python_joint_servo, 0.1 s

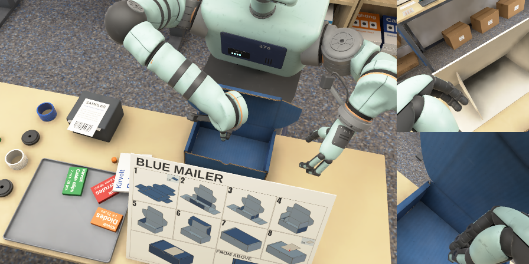R joints 138 38 -104 101 -59 86 47, 412 4 881, 21 -1 -98, -98 4 -21, 0, tips 13 34 104, 18 42 105, 4 41 105. L joints 92 85 -31 118 136 -110 110, 487 201 1034, -18 -39 -90, -97 -8 23, 47, tips 13 -9 104, 17 -69 106, 3 -69 105. Torso joints 107. Base. Camera 938 103 1717, -52 -17 -84, -33 94 2
right.servo_j([2.407, 0.667, -1.823, 1.759, -1.026, 1.495, 0.825])
right.gripper.move(0.000)
right.move_thumb(0.013, 0.034, 0.104)
right.move_index(0.018, 0.042, 0.105)
right.move_middle(0.004, 0.041, 0.105)
left.servo_j([1.603, 1.475, -0.546, 2.055, 2.368, -1.919, 1.925])
left.gripper.move(0.047)
left.move_thumb(0.013, -0.009, 0.104)
left.move_index(0.017, -0.069, 0.106)
left.move_middle(0.003, -0.069, 0.105)
torso.move(0.107)
base.move(0.000, 0.000, 0.000)

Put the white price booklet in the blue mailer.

right.servo_j([2.409, 0.675, -1.825, 1.761, -1.025, 1.498, 0.827])
right.move_thumb(0.014, 0.038, 0.103)
right.move_index(0.017, 0.040, 0.104)
right.move_middle(0.003, 0.043, 0.105)
left.move_thumb(0.012, -0.009, 0.104)
